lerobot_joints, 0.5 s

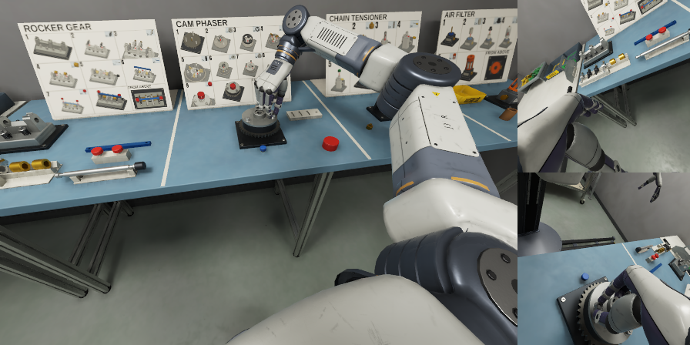R joints 105 52 -97 61 133 -100 -88, 566 -353 85, 0 -1 -100, -23 97 -1, 3, tips 15 33 125, 16 58 126, 6 44 74, -10 40 66, -21 39 60. L joints 89 92 -50 123 92 -91 32, 400 400 164, 0 0 -100, -100 0 0, 96, tips 15 12 123, 21 -106 124, 4 -106 125, -13 -107 122, -28 -104 102. Torso joints 492. Base. Head -31 46. Camera 120 -41 385, 60 -35 -72, -51 -86 0
{"right_j1.pos": 105.3, "right_j2.pos": 51.5, "right_j3.pos": -97.4, "right_j4.pos": 60.6, "right_j5.pos": 133.1, "right_j6.pos": -99.7, "right_j7.pos": -88.2, "right_grip.pos": 3, "right_thumb_x.pos": 14.8, "right_thumb_y.pos": 33.2, "right_thumb_z.pos": 124.8, "right_index_x.pos": 15.9, "right_index_y.pos": 58.3, "right_index_z.pos": 126.1, "right_middle_x.pos": 6.1, "right_middle_y.pos": 43.6, "right_middle_z.pos": 74.1, "right_ring_x.pos": -9.8, "right_ring_y.pos": 40.3, "right_ring_z.pos": 66.0, "right_little_x.pos": -21.1, "right_little_y.pos": 38.7, "right_little_z.pos": 59.7, "left_j1.pos": 88.6, "left_j2.pos": 92.4, "left_j3.pos": -49.9, "left_j4.pos": 123.3, "left_j5.pos": 92.2, "left_j6.pos": -90.7, "left_j7.pos": 31.6, "left_grip.pos": 100, "left_thumb_x.pos": 15.1, "left_thumb_y.pos": 12.0, "left_thumb_z.pos": 123.1, "left_index_x.pos": 21.1, "left_index_y.pos": -105.7, "left_index_z.pos": 124.2, "left_middle_x.pos": 4.0, "left_middle_y.pos": -106.2, "left_middle_z.pos": 125.3, "left_ring_x.pos": -12.5, "left_ring_y.pos": -106.9, "left_ring_z.pos": 121.5, "left_little_x.pos": -28.1, "left_little_y.pos": -104.4, "left_little_z.pos": 102.2, "t1.pos": 492.3, "forward.pos": 0.0, "left.pos": 0.0, "turn_left.pos": 0.0, "pan.pos": -30.5, "tilt.pos": 45.9}

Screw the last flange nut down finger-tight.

{"right_j1.pos": 111.8, "right_j2.pos": 64.9, "right_j3.pos": -101.8, "right_j4.pos": 82.3, "right_j5.pos": 123.4, "right_j6.pos": -72.7, "right_j7.pos": -45.6, "right_grip.pos": 1, "right_thumb_x.pos": 16.5, "right_thumb_y.pos": 45.9, "right_thumb_z.pos": 120.8, "right_index_x.pos": 17.6, "right_index_y.pos": 44.8, "right_index_z.pos": 121.7, "right_middle_x.pos": 6.1, "right_middle_y.pos": 43.7, "right_middle_z.pos": 69.4, "right_ring_x.pos": -9.8, "right_ring_y.pos": 40.3, "right_ring_z.pos": 61.4, "right_little_x.pos": -20.2, "right_little_y.pos": 39.2, "right_little_z.pos": 55.7, "left_j1.pos": 88.8, "left_j2.pos": 92.1, "left_j3.pos": -49.7, "left_j4.pos": 123.1, "left_j5.pos": 92.2, "left_j6.pos": -91.0, "left_j7.pos": 31.6, "left_grip.pos": 100, "left_thumb_x.pos": 15.1, "left_thumb_y.pos": 12.0, "left_thumb_z.pos": 123.1, "left_index_x.pos": 21.1, "left_index_y.pos": -105.7, "left_index_z.pos": 124.2, "left_middle_x.pos": 4.0, "left_middle_y.pos": -106.2, "left_middle_z.pos": 125.3, "left_ring_x.pos": -12.5, "left_ring_y.pos": -106.9, "left_ring_z.pos": 121.5, "left_little_x.pos": -28.1, "left_little_y.pos": -104.4, "left_little_z.pos": 102.2, "t1.pos": 490.7, "forward.pos": 0.0, "left.pos": 0.0, "turn_left.pos": 0.0, "pan.pos": -30.5, "tilt.pos": 45.9}
